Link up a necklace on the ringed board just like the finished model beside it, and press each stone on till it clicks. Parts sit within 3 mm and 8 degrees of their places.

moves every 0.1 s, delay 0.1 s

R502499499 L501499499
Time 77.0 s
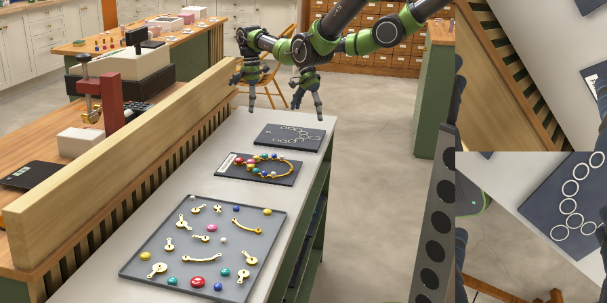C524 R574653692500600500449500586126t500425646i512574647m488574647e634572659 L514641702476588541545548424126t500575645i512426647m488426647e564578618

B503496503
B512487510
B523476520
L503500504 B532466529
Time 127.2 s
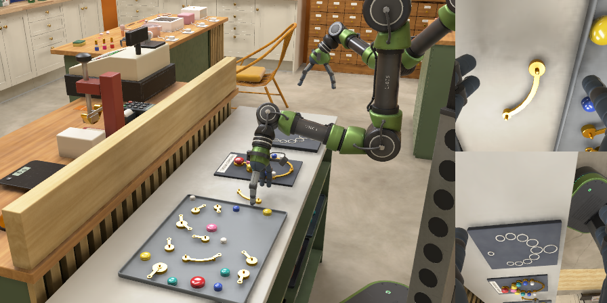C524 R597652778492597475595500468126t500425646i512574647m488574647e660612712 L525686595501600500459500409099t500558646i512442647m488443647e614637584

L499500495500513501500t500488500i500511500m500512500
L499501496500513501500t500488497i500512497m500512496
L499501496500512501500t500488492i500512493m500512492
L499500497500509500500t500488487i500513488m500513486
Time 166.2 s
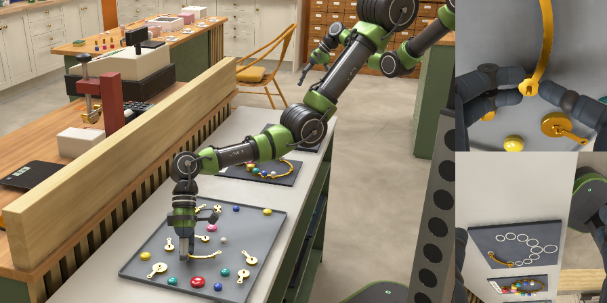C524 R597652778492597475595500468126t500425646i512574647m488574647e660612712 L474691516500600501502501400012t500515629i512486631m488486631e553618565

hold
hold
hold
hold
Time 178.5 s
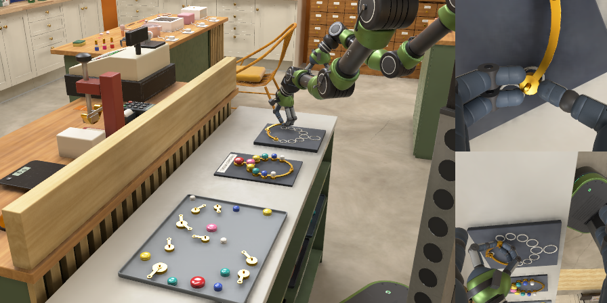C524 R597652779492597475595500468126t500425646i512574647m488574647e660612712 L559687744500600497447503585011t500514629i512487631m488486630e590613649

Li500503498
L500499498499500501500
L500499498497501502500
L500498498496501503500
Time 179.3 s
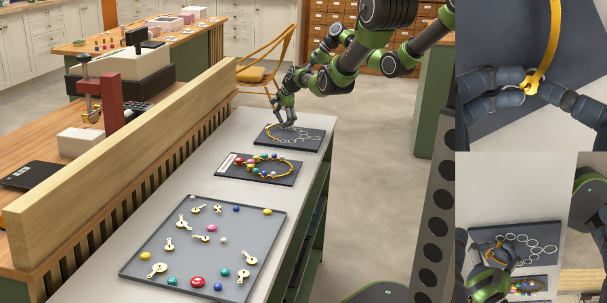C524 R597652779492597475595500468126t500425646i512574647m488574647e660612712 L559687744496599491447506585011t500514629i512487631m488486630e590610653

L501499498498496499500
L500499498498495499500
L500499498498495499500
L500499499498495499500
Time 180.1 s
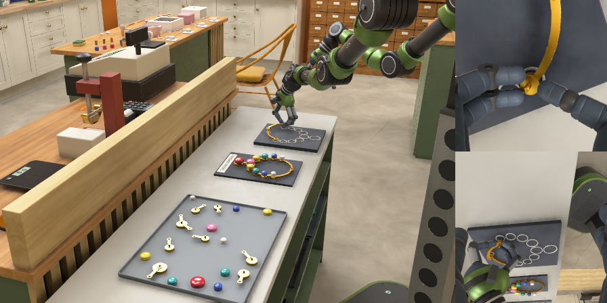C524 R597652779492597475595500468126t500425646i512574647m488574647e660612712 L559688745499599486439510579011t500514629i512487631m488486630e589604658

L501498498500499500500
hold
hold
hold
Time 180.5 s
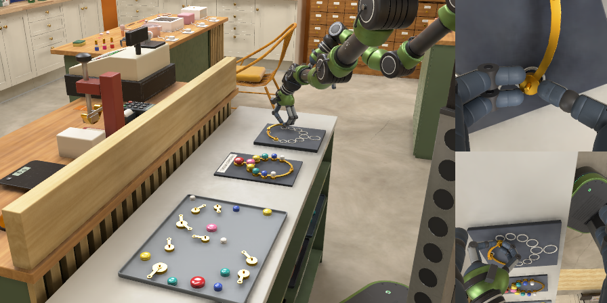C524 R597652779492597475595500468126t500425646i512574647m488574647e660613712 L559687745499599486438511578011t500514629i512487631m488486630e589603658

hold
hold
L500499497
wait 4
Lm500501500
L500499499
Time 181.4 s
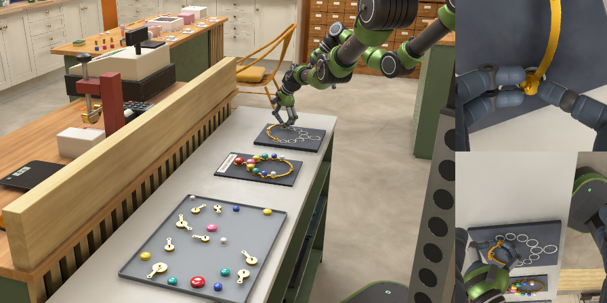C524 R597652779492597475595500468126t500425646i512574647m488574647e660612712 L559688744499599486438511578011t500514629i512487631m488486630e589603658

hold
L501499499
L501500499m500501500
L500501498
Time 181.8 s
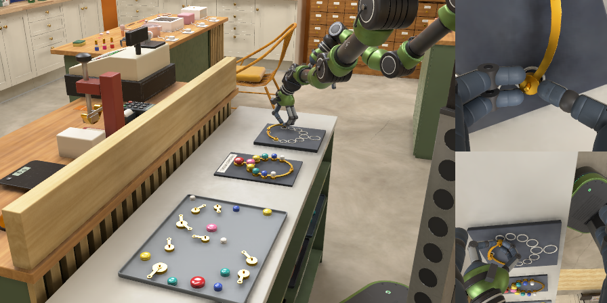C524 R597652779492597475595500468126t500425646i512574647m488574647e660612712 L559688745499599486438511578011t500514629i512487631m488486630e589603659

L500501498
hold
L500500498
hold
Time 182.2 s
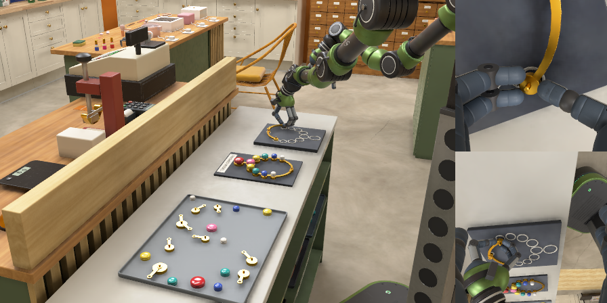C524 R597652779492597475595500468126t500425646i512574647m488574647e660612712 L559689745499599486438511578011t500514629i512487631m488486630e589602659

hold
L500499498
hold
hold
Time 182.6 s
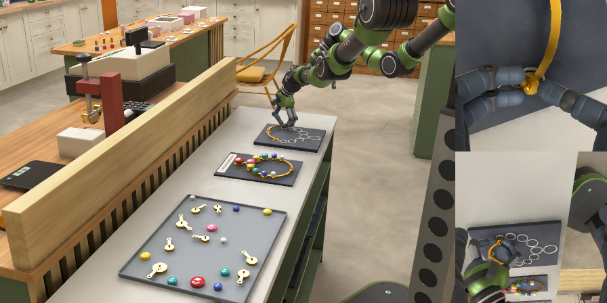C524 R597652779492597475595500468126t500425646i512574647m488574647e660613712 L559689745499599486438511578011t500514629i512487631m488487630e589601660

hold
L501498497500501500500
L502498496500502499500
hold
L501499497501502498500
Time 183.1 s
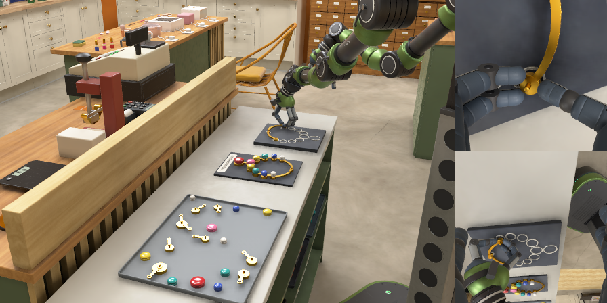C524 R597652779492597475595500468126t500425646i512574647m488574647e660613712 L560689745499599485439511579011t500514629i512487631m488487630e589602659

L500499498501501497500
L499499498501500497500
L500499498501500497500
L500499498501500497500
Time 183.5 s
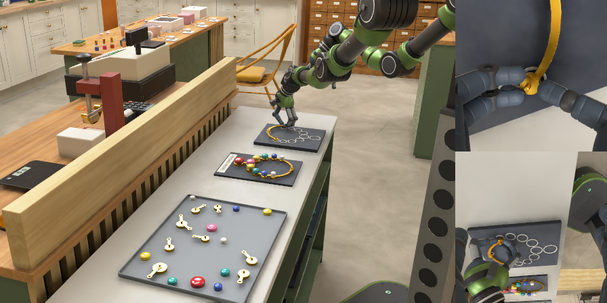C524 R597652779492597475595500468126t500425646i512574647m488574647e660612712 L560689745503599487440513579011t500514629i512487631m488487630e588602659

hold
L500498497501500499500
hold
hold
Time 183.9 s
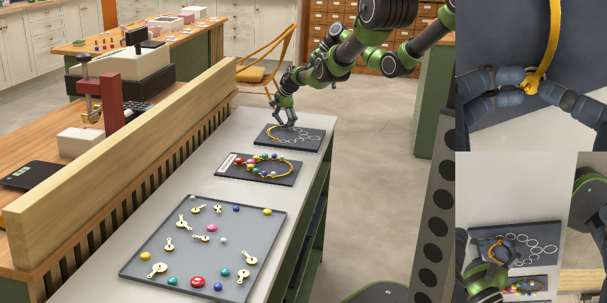C524 R597652779492597475595500468126t500425646i512574647m488574647e660613712 L560689745504599487441513579011t500514629i512487631m488487630e588603658

hold
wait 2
L500499499500499500500
L499499499500498500500
hold
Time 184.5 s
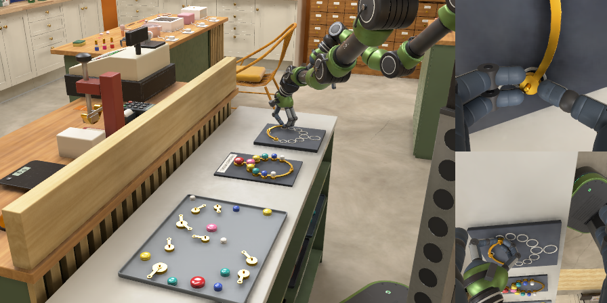C524 R597652779492597475595500468126t500425646i512574647m488574647e660612712 L560689745504599487440513579011t500514629i512487631m488487630e588602659

L500500498
L500500498
L500501498
hold
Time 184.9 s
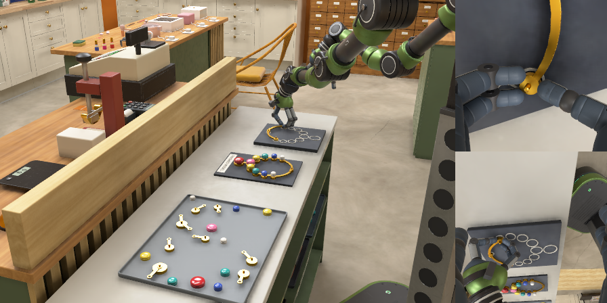C524 R597652779492597475595500468126t500425646i512574647m488574647e660613712 L559690745504599487439513578011t500514629i512487631m488486630e588601660

hold
L500500497
hold
hold
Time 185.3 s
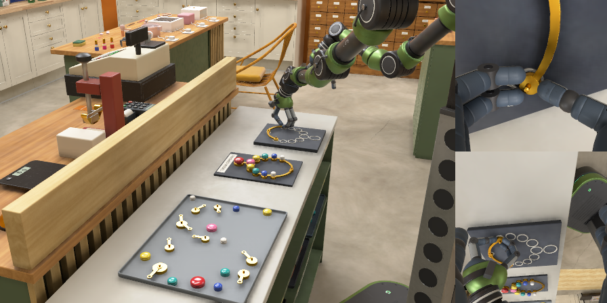C524 R597652779492597475595500468126t500425646i512574647m488574647e660612712 L559690745504599487439513578011t500514629i512487630m488486630e587600660

hold
L501499497
L501499496500501500500
hold
hold
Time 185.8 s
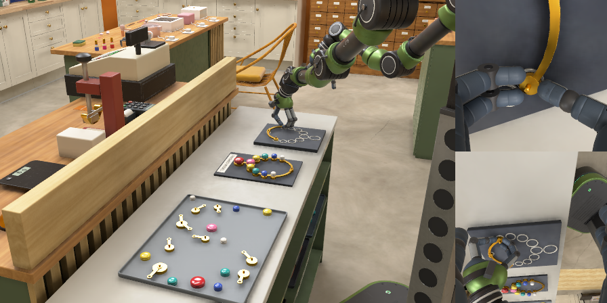C524 R597652779492597475595500468126t500425646i512574647m488574647e660612712 L559690745504599487440513579011t500515629i512487630m488487630e587601660

hold
Li500503498
hold
Lt500497499
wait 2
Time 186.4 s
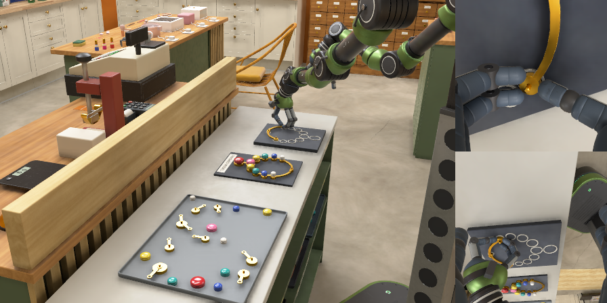C524 R597652779492597475595500468126t500425646i512574647m488574647e660613712 L559690745504599487440513579011t500515629i512487630m488487630e588601659

Lt500499500i500502499
Lt500501500i500501500m500501500
Lt500502500i500498500m500498500
Lt500502500i500497500m500497500
Lt500502500
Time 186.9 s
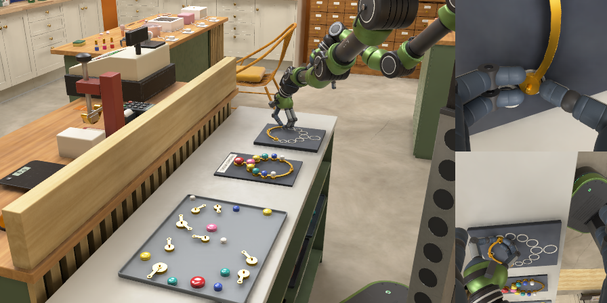C524 R597652779492597475595500468126t500425646i512574647m488574647e660613712 L559690745504599487440513579014t500517629i512486630m488486630e588601659

hold
Lt500506500i500494500m500494500
Lt500507500
Lt500508500
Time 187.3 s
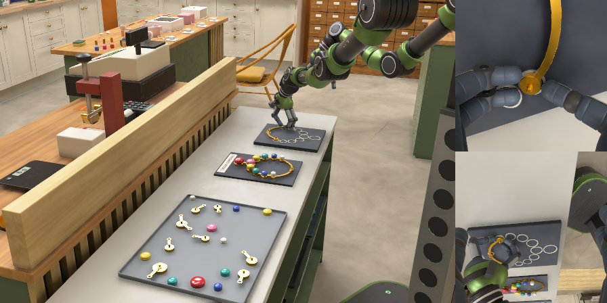C524 R597652779492597475595500468126t500425646i512574647m488574647e660612712 L559690745504599487440513579023t500521629i512481630m488481630e588601659

Lt500506501
hold
hold
L501498497501500500500t500503501i500498500m500498500
L501495497
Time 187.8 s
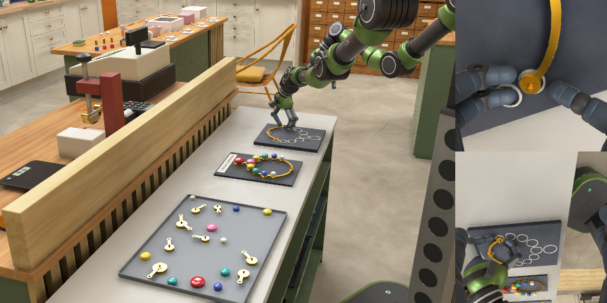C524 R597652779492597475595500468126t500425646i512574647m488574647e660612712 L559690745504599487440513579029t500525629i512479630m488479631e588602659

L500488497503498501500t500503501
L499479497505496502500t500500501
L498470492508491504500t500497500
L497465485510485504500
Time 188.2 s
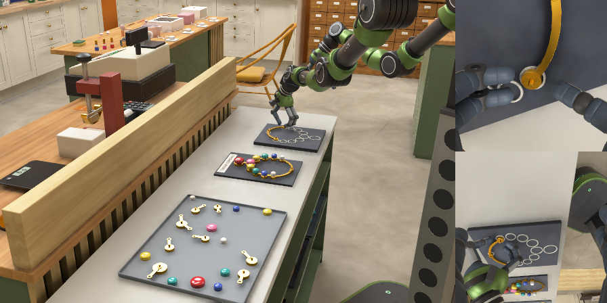C524 R597652779492597475595500468126t500425646i512574647m488574647e660612712 L559686745503600491438509578033t500527630i512477631m488477631e590610652

L494472473508475504500
L489483463504467502500
L485493457501461501500
L483497455500458500500
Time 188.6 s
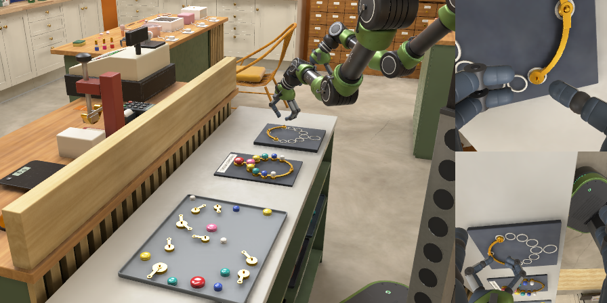C524 R597652779492597475595500468126t500425646i512574647m488574647e660612712 L556677734500600501414500551030t500525630i512477631m488477631e592620640

L483499453501457500500
L483499452502457501500
L484499451505457501500
L485499452508457502500
